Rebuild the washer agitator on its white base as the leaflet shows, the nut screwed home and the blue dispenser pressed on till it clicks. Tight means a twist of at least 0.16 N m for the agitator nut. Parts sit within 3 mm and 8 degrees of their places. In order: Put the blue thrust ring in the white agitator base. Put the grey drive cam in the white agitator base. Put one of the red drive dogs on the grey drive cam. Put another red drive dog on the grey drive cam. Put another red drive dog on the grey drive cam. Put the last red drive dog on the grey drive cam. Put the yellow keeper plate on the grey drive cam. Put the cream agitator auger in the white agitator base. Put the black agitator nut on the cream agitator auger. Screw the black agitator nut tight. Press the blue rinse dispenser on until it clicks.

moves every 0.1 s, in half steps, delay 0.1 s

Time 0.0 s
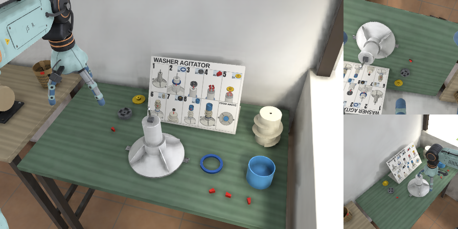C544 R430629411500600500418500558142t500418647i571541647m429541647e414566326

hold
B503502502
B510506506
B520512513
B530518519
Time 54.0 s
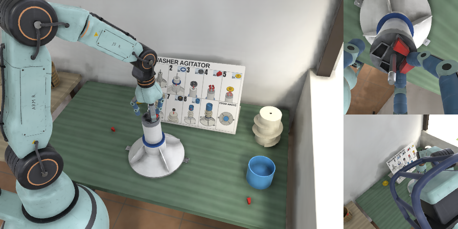C544 R474686442504600501595496470048t500440647i517508647m484508647e421567398

Ri493503498m501503498
Ri492503498m504502498
Ri492501498m506501498
R501500497500500500500
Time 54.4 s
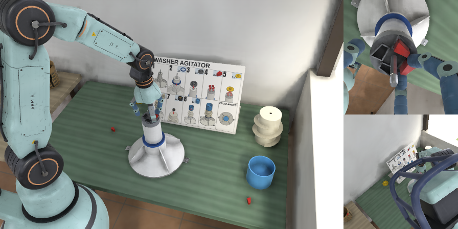C544 R474686442506600501595495470049t500440647i515510646m483510646e420567398

Ri500499500m502499500
Rm500499500
Rt500499500i500501500m499501500
Rt500496500i502502500m497502500
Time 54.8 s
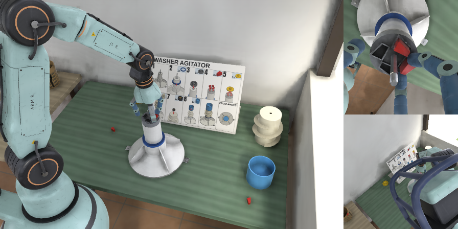C544 R474686442506600501595495470050t500440647i517509647m483510646e420567397

Rt500494500i503504500m495504500
Rt500488500i525515499m476514500
Rt500493500i532518499m473516500
Rt500499500i525514499m477513500
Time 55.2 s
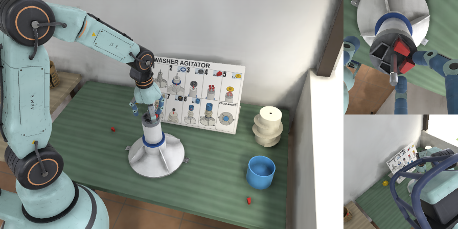C544 R474686441506600501595495470085t500430647i535521647m466521647e420567398

Rt500506499
Rt500509500i503502500
Rt500510500i501500500
Rt500510500
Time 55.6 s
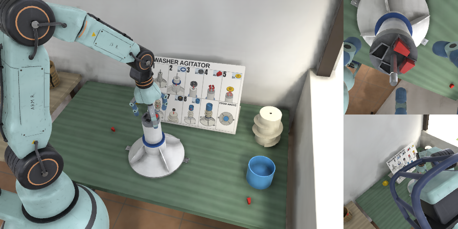C544 R474686442506600501595495470097t500439647i547528646m454527647e420567398

R500498500
R500486500
R500468500499500503500
R500446500499500505500
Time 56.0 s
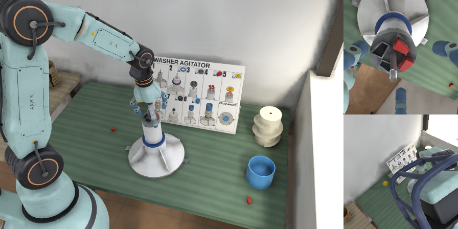C544 R474682442505600501595496470093t500445646i547527646m454527647e419566396

R501432502498500508500
R501444502
R501462502499500505500
R500482500
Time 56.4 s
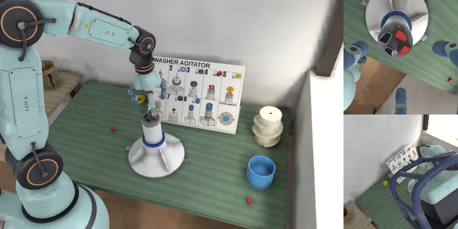C544 R474670442500600500595500470093t500445646i547527646m454527647e416565393

hold
hold
R479500508500508500500t500504500i495497500m505497500
R454502517500516500500t500510500i489494500m510494500
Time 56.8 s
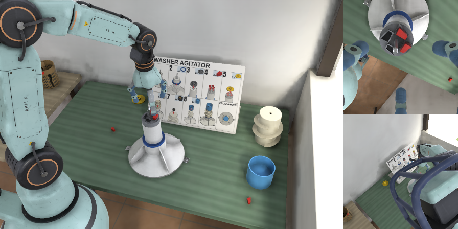C544 R472670442500600500595500468091t500446646i547527646m454527647e415564393

R434512529500522500500m510494500
R424524540500528500500t500511500i490494500m510494500
R426540548500530500500t500511500i490494500m510494500
R432554551501530502500t500512500i490494500m510494500
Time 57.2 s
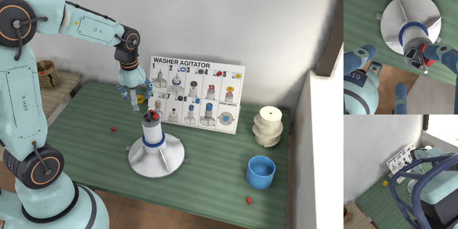C544 R457675451501600500586499450064t500459647i534520647m466520647e412564394

R440562551501530502500t500512500i490494500m511494500
R448564549501532502500t500512500i491495500m506496500
R451570547503534501500t500505500i496498500m505497500
R453574546503532501500t500504500i496498500m503498500
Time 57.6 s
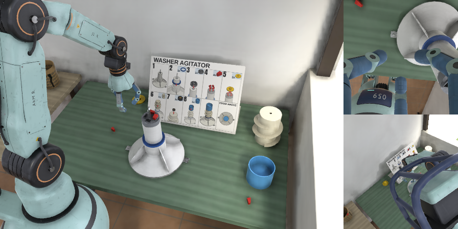C544 R445689462500600500572500430039t500473647i524514647m476514647e415568405

R452578544500532500500t500504499i494496498m508496498
R452580542500530500500t500501500i499500500m501499500
R454582541503528501500t500505499i494496498m507496498
R455584538503526501500t500500501i501501501m498501501
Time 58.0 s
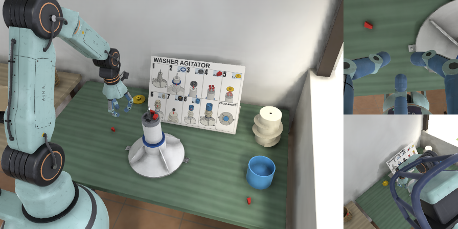C544 R435707471500600499554499416032t500475646i521512646m480512646e417577420

R455582538503524501500
R455582538503524501500
R457578534502522499500t500499500m498501500
R464570530500518500500
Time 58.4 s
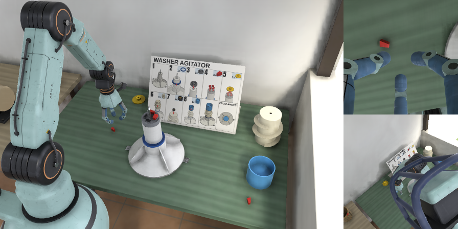C544 R425725479500600499538499407033t500475647i521512647m479512647e415588435

R474552522501514502500
R484534512503510501500
R491516505
hold
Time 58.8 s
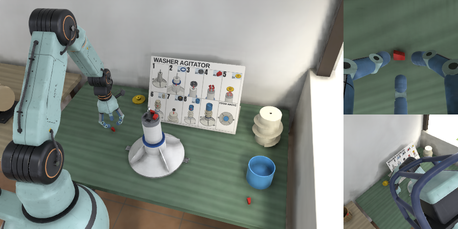C544 R421733483500600500531500405034t500475647i521513647m478513646e414594441

hold
hold
hold
R493514492
R485526483
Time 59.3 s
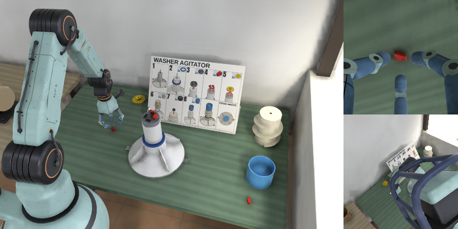C544 R420734482500600500531500405034t500475647i521513647m478513646e414595442

R486530485500498500500
R491526489
R494524494
R496520498
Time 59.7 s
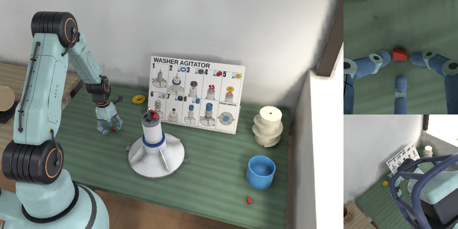C544 R418740480500600500531500405034t500475647i521513647m478513646e413598444

R499512498
hold
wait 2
Rt500508500i494496500m490506501
Rm487508503
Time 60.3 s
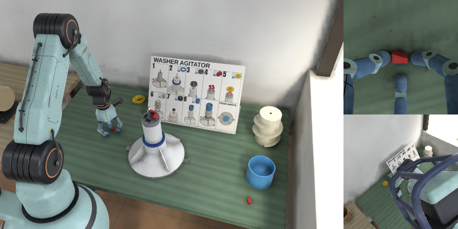C544 R418742479500600500531500405034t500475647i521513647m478513647e414599445

Rm487508502
Ri497498500m487507501
Rt500503499i495497499m488507500
Rt500504499i494495498m487507500
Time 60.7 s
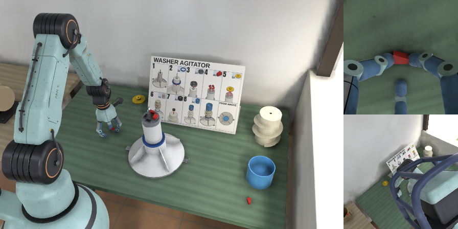C544 R418742479500600500531500405038t500482647i517510647m463521649e414599445

Rt500505498i493494497m487507499
Rt500506497i493493496m489506498
Ri493491495m491505497
Rt500507496m496502498
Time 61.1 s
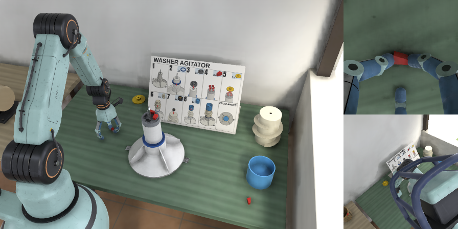C544 R418742479500600500531500405047t500482647i515510647m449529648e414599445

hold
hold
R503476498500496500500
R510448494497490499500
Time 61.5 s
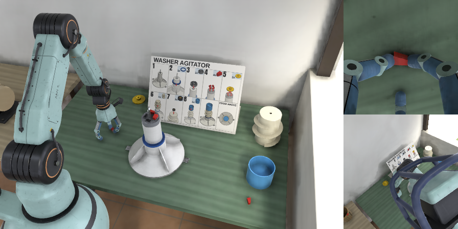C544 R418741479500600500532500405048t500482646i514510647m447530646e414598444

R525426483495470499500
R538416473493448500500
R545410469491440501500
R546410468490438499500
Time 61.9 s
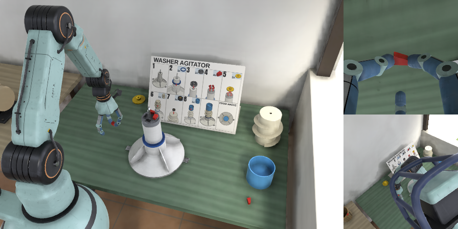C544 R424725475501600497557497418048t500482646i514510647m447530646e415585432

R545408467490436499500
R544410465490436499500
R543412463491438496500
R542410461493438495500
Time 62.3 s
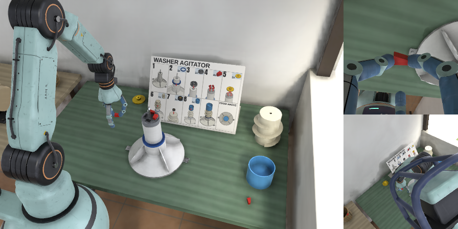C544 R434704467505600492588492454048t500482646i514510647m447530646e414574417

R542410461494438494500
R543410459493440492500
R542414457493444492500
R545416458493446492500
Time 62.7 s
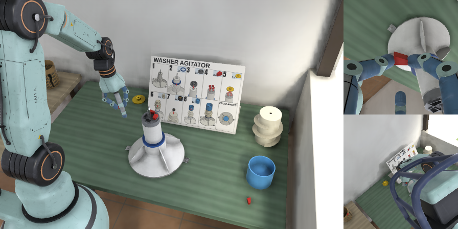C544 R443685458513599492599487498048t500482646i514510647m447530646e410566399

R552424458493442492500
R560440460493440492500
R567462464495438491500
R568486470498440492500
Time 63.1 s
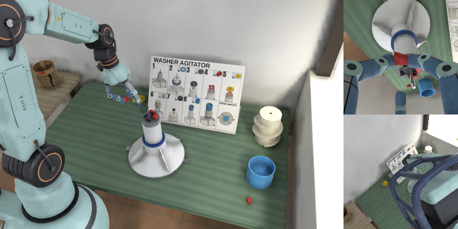C544 R455670449521598497589483542048t500483646i514510647m447530646e406562386

R562506475498450492500
R552524481499464494500
R529542490500482496500
R511554496
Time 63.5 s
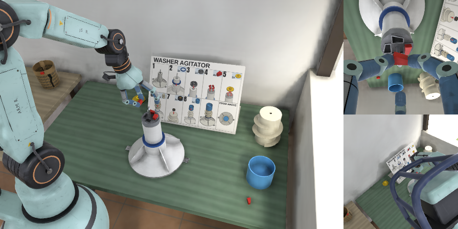C544 R467672444525597503570480568048t500483646i514510647m447530646e408562387

R502550499
R500538500500500500500
R499520498
R500506500
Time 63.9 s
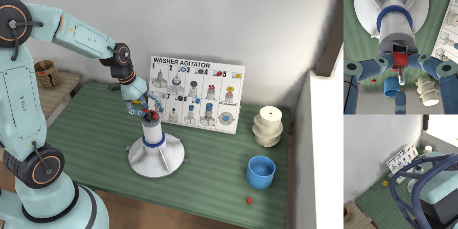C544 R468682444525597503569480569048t500483646i514510647m447530646e411564392

hold
hold
R500504500
R501508502
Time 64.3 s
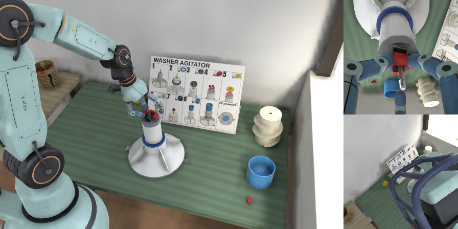C544 R468683444525597504569479569048t500483646i514510647m447530646e411564392

R501510502
R500508500
hold
R497500499
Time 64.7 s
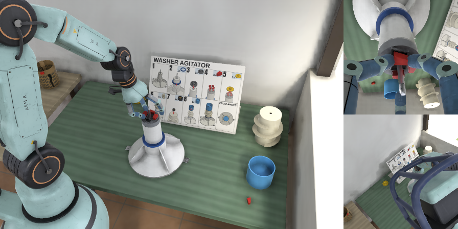C544 R468684444525597503569479569048t500483646i514510647m447530646e412564393

R496500498
R496500498
R497500499499500503500
R500502500499500505500
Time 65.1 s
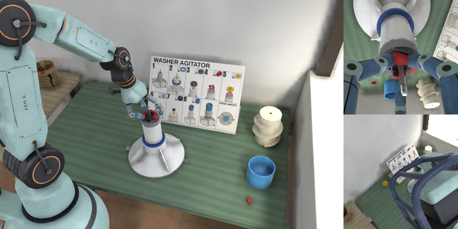C544 R467684444525597503569480569048t500483646i514510647m447530646e412564393

R503502501498500513500
R504502500496500521500
R505504501497500523500
R508504502499500522500
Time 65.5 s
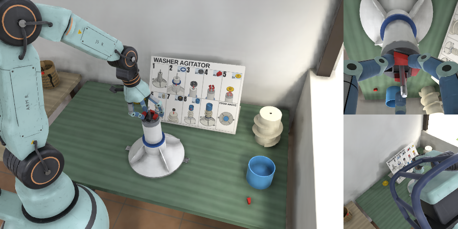C544 R468685444512599501571490569048t500483646i514510647m447530646e415565395

R505504501498500517500
R503504501498500513500
R503502501498500513500
R503502501499500510500
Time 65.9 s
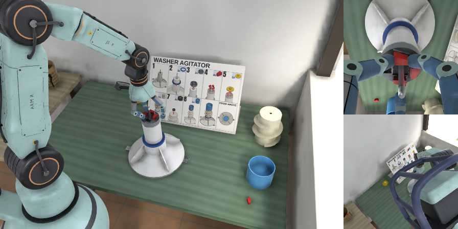C544 R468685444500600500572500570048t500483646i515510647m447530646e420567398

R503504501498500508500
R503504501498500508500t500500501i501498500m502500500
Rt500500502i501497500
Ri502495500
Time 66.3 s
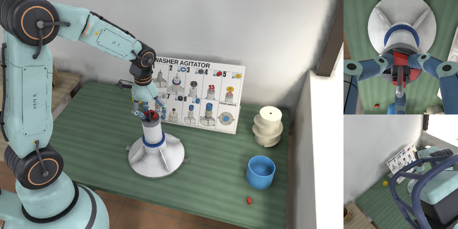C544 R469686444495600499572504570049t500481647i515510647m448530646e422568400

Rt500503501i501494499
Rt500505499i501493499
Rt500507497
Rt500505498i499496500
